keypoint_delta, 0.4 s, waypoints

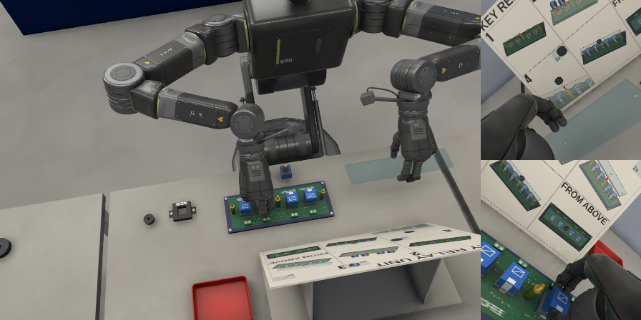R -9 871 429, -1 100 -1, 14 -1 -99, 23, tips 15 28 125, 24 67 125, 7 66 125, -10 42 56, -22 42 51. L 322 821 487, 0 100 0, -15 0 99, 48, tips 16 -14 124, 23 -78 125, 6 -78 126, -10 -43 56, -22 -41 51. Base. Camera 923, -7 84 53, 100 8 0

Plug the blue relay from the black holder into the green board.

R500504501501499485497500514t502519494i499491498m499490497r500500500l500500500 L500500500502499485497499515t501477495i499512498m500511498r500500500l500500500
